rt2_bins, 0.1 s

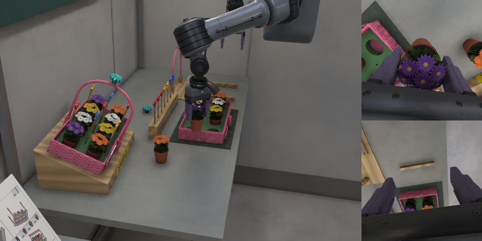R 240 -460 282, 0 0 -100, -100 -1 0, 93. L 309 192 167, 0 0 -100, 71 71 0, 68. Base. Camera 92 1612 834, 18 -88 -43, -98 -21 3

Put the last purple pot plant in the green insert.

0 128 128 128 128 128 128 2 133 110 130 128 128 128 88 128 128 128
